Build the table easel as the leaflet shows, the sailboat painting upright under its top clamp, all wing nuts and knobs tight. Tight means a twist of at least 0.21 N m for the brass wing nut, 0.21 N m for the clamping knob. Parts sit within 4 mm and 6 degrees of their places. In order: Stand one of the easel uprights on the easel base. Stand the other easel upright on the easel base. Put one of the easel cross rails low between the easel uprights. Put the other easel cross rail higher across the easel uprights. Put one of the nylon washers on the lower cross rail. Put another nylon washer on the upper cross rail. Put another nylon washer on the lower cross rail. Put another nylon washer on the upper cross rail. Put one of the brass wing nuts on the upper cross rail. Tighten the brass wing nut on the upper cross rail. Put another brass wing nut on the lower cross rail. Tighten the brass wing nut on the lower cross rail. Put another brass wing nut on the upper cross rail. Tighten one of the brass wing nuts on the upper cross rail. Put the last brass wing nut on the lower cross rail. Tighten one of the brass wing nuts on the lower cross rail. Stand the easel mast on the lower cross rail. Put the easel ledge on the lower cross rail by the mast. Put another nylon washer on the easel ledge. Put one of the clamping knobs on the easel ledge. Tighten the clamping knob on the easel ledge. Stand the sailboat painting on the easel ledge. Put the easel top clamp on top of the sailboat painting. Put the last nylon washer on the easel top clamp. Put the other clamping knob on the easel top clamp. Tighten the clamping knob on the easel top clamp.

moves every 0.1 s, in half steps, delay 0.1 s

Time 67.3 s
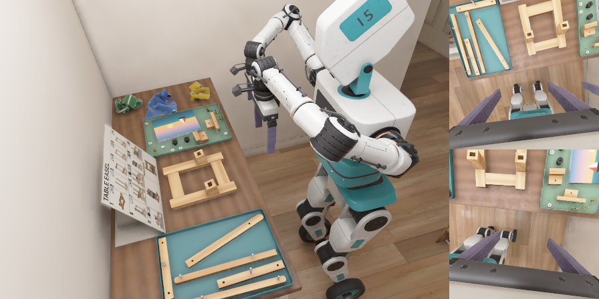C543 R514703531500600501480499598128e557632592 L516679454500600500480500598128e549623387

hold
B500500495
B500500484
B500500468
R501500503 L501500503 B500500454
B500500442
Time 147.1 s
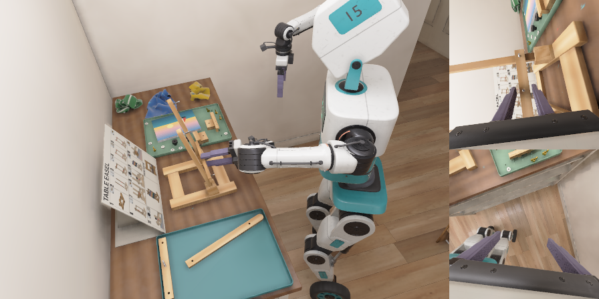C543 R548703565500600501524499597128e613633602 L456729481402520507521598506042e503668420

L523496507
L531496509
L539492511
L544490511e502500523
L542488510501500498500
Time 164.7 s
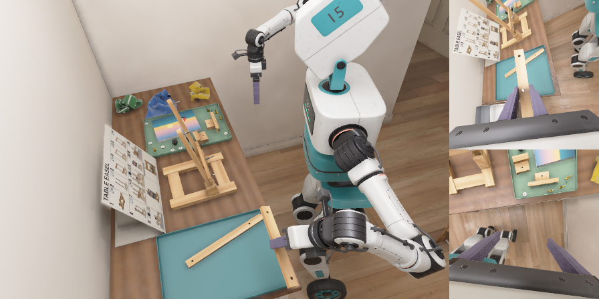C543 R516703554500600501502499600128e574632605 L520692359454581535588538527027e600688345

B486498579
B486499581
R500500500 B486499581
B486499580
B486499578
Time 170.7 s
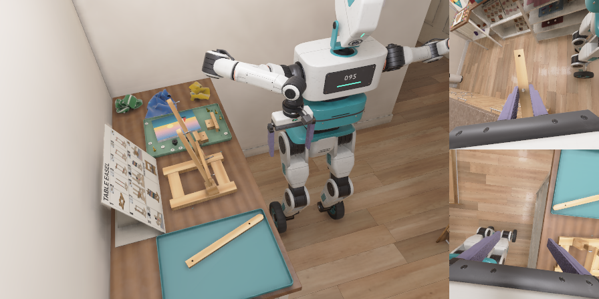C543 R540703461499600499402499480128e478633504 L729692507475581447454538580027e725688593

B500500480
L498500499 B499500471
B500500463
R497500501 L499500497501502498500 B500500455
B500500448
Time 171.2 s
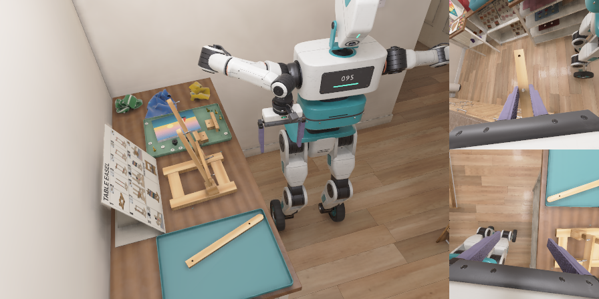C543 R531703467499600500401499490128e475633514 L724692492470582450463538585027e728688581

L500498500500500500500 B499500442
B499500436
B500500431
L498500499 B500500426
B500500423
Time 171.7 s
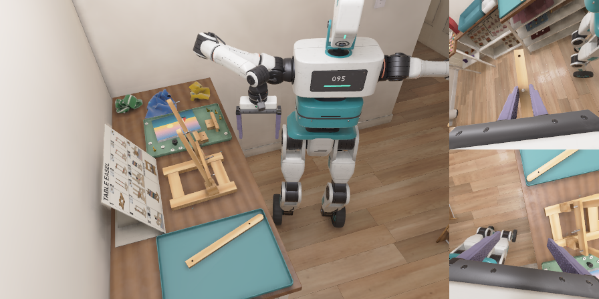C543 R512703486499600500401499514128e469633543 L706692464459582459485538591027e731687551

B500500420
B500500419
B500500418
B500500419
B500500420
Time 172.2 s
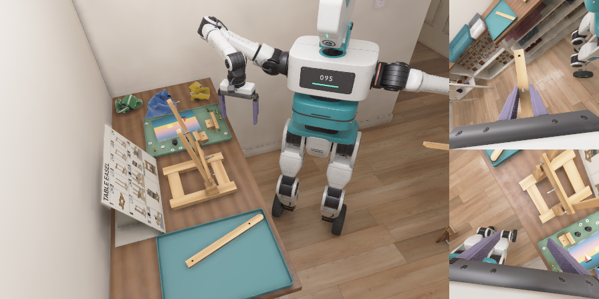C543 R495703515499600500410499543128e471633583 L673692436449582474513538592027e723687511

B500500422
B500500425
B500500430
B500500435
B500500440
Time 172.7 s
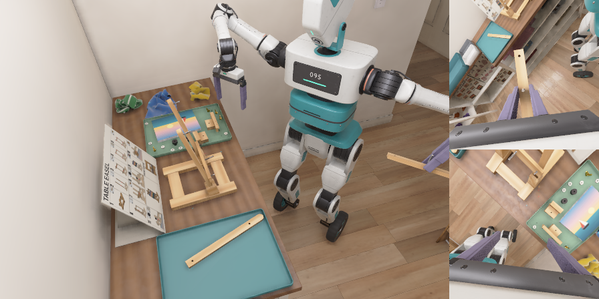C543 R489703546499600500426499567128e485633618 L637692420444582489539538584027e706687477

L502500501 B500500446
B500500453
B500500461
B500500469
B500500477
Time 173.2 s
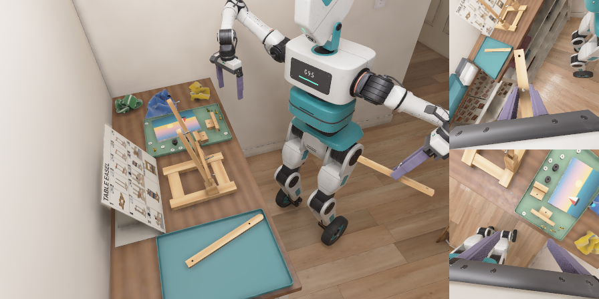C543 R489703566499600500439499579128e500633639 L612692415442582500553538576027e689687458

R501500498 L503498499 B500500486
R499500497
L503500499
hold
hold
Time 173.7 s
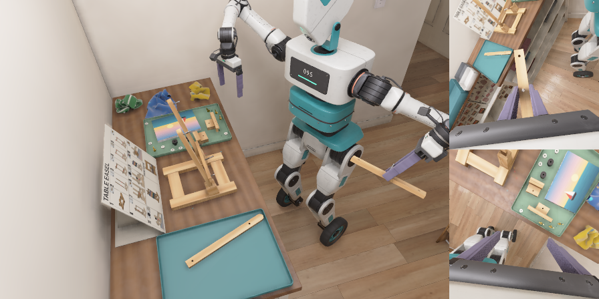C543 R489703569499600501442499581128e503633643 L608692414442582501556538574027e684688454

hold
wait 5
L492498503499502502500
L480496508498502504500
L468494511497504505500
L457492514496506507500
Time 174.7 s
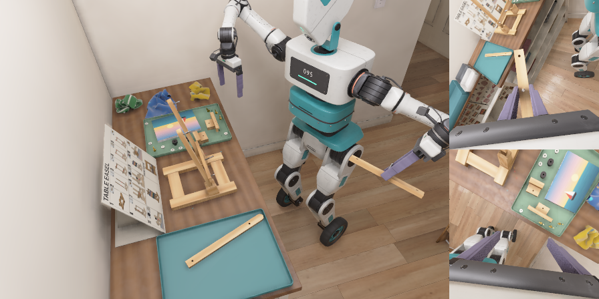C543 R489703569499600501442499581128e503633643 L606692415441581501556539573027e684687453

L446488518495508509500
L436484519495508511500
L427484524494510512500
L421484527494510512500
L419482526493510514500e481488475
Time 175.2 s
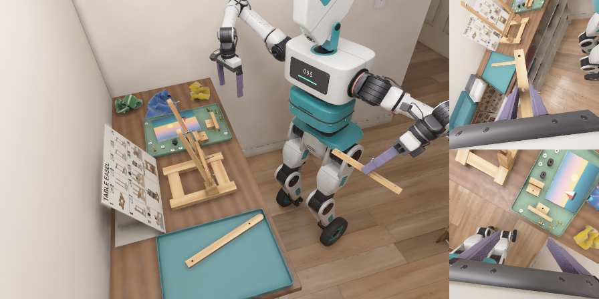C543 R489703569499600501442499581128e503633643 L590689420435576502558547567027e682685450

L421482527493510514500
L423484528491510513500
L423486528491508513500
L421484527493508514500
L421484527493508514500
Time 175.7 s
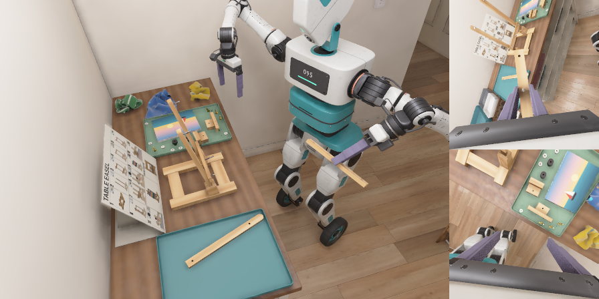C543 R489703569499600501442499581128e504633643 L568685427427569503557558557027e677680443

L424486531492508512500
L427486533491508513500
L428486535491508513500
L428484535491508513500
L426482535492508512500
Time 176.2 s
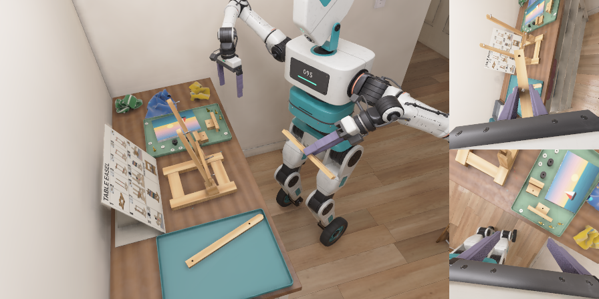C543 R489703569499600501442499581128e504633643 L547681435420560504554569548027e669671435

L426478535492506512500
L426478535491506513500e451458477
L430482536491506513500
L432484537491506513500
L432488537492506512500
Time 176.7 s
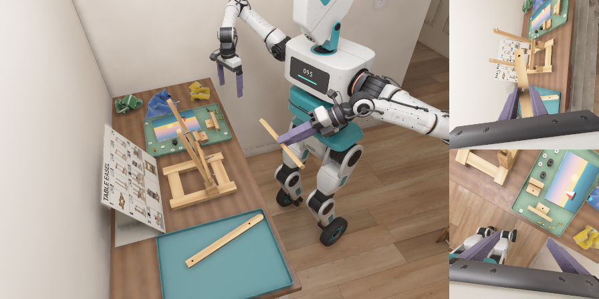C543 R489703569499600501442499581128e503632643 L527676445414552505549578538027e655661428

L432486537492506512500
L431484539492506512500
L431482539491504513500e430466492
L431482539489504512500
L430484541490504511500
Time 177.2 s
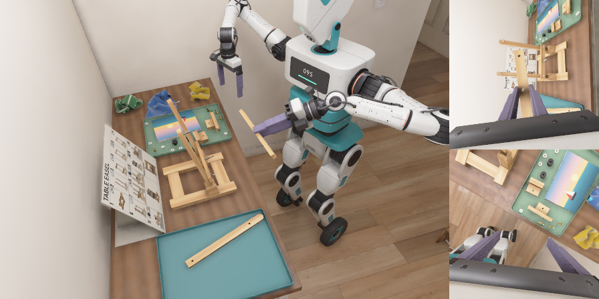C543 R489703569499600501442499581128e503632643 L508672455410543506543586529027e637652423

L432486542492504512500
L434486543492504512500
L435484544492504512500
L435484544491504513500e426490514
L435486544491504513500
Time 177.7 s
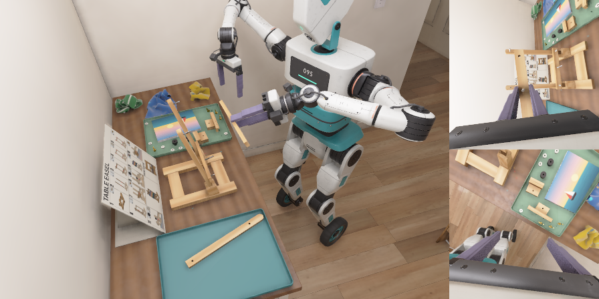C543 R489703569499600501442499581128e503632643 L489668467406535506535591520027e616648423

L437486544490502511500
L438486543490502511500
L438488538492504512500
L439492532493504510500
L444494526495502506500
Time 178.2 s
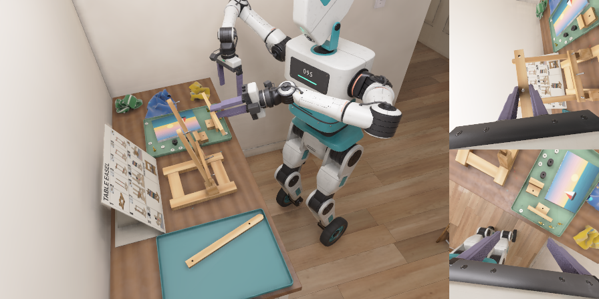C543 R489703569499600501442499581128e503633643 L471665478404525507526596511027e596647428

L452496520496502504500
L458500508
L463506497498500504500
L469508491
L472508493
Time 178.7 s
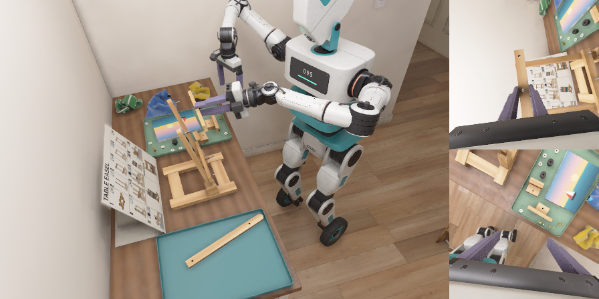C543 R489703569499600501442499581128e503633643 L458665482403522507522597506027e584649433

L476506495
L482506495
L487502495
L492500498
L496500498
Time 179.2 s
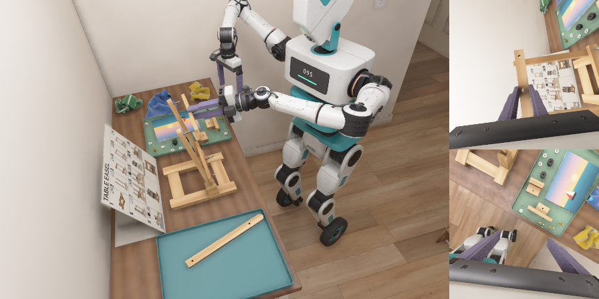C543 R489703569499600501442499581128e503633643 L452666480403521507522597506027e581651435

hold
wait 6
L499498502
L497498501
L496496500
L495498497
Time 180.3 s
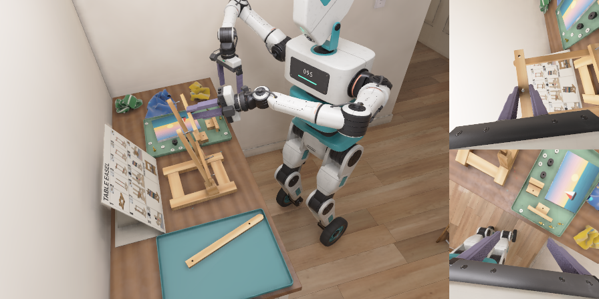C543 R489703569499600501442499581128e503633643 L451666480403521507522597506027e580651436

L495498497
L495500497
L495500497
L496500498
L498500499
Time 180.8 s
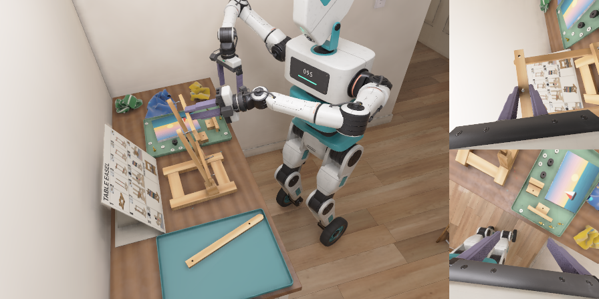C543 R489703569499600501442499581128e503633643 L450666479403521507522597506027e580651436

hold
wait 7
L498500499
hold
L496502500
L494502499
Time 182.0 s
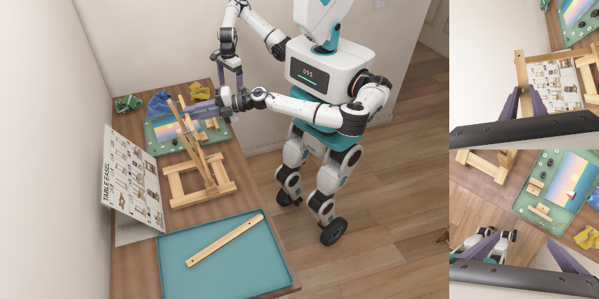C543 R489703569499600501442499581128e503633643 L449666479403521507522597506027e579651436

L494502499
L494502499
L494500499
L496500500
L498502499
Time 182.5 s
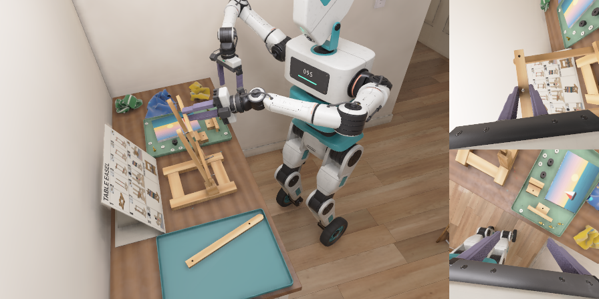C543 R489703569499600501442499581128e503633643 L447667479403521507522597506027e578651437

L498502499
hold
hold
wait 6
L498500499
L496502498
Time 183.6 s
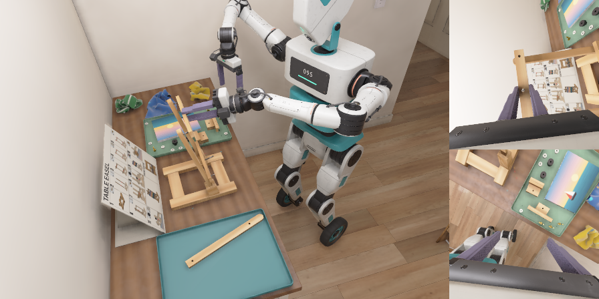C543 R489703569499600501442499581128e503633643 L447667479403521507522597506027e578651437

L494504499
L494502499
L492500498
L493500496
L492502498
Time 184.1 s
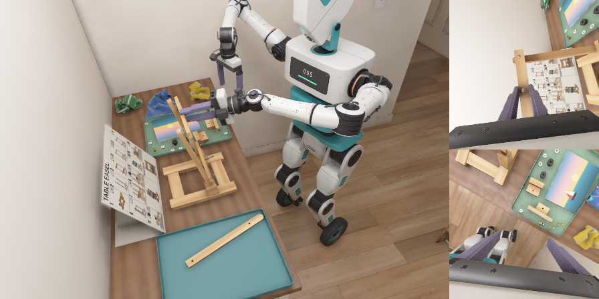C543 R489703569499600501442499581128e503633643 L445667478403521507522597506027e577652438

L494502499
L492502498
L492502498
L492502498
L495498497
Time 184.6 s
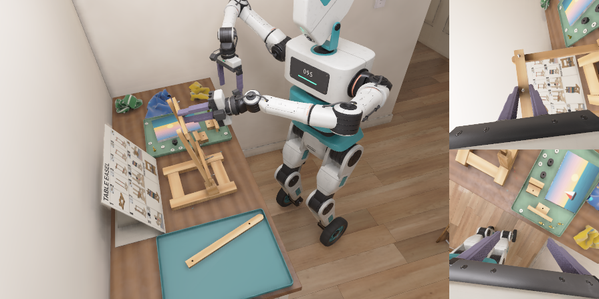C543 R489703569499600501442499581128e503633643 L443668478403521507522597506027e576652439

hold
L500498500
hold
hold
L500500500500500500514
hold
L500500500500500500515
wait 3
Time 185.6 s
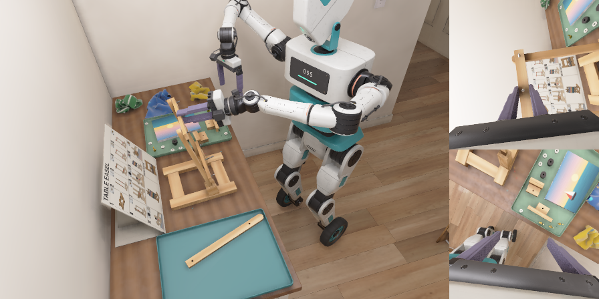C543 R489703569499600501442499581128e503633643 L443668477403521507522597506027e575652439

hold
hold
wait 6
L504498500
L511498501e508490497
L520496505
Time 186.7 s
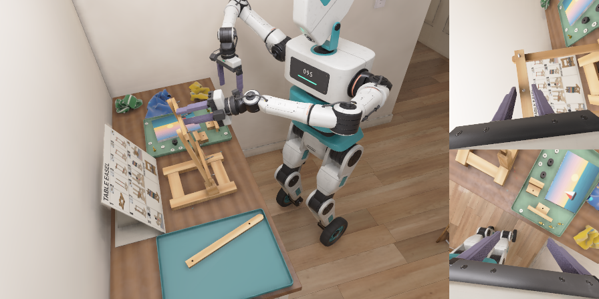C543 R489703569499600501442499581128e503633643 L443668477403521507522597506042e575652439

L528494507
L536490509
L542490510
L544490511501500498500
L543492508504500497500
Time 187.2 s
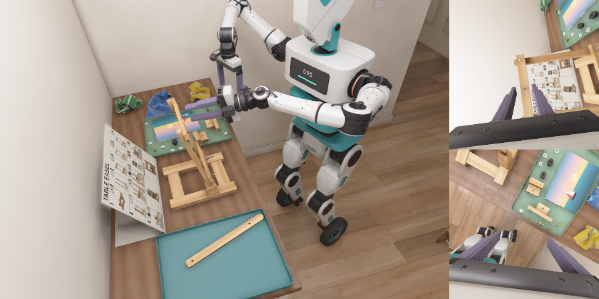C543 R489703569499600501442499581128e503633643 L452666480403521507522597507042e581650436

L544498502506498496500
L547504492510494494500
L546510481515492488500
L546516472519490485500
L550524467522488484500
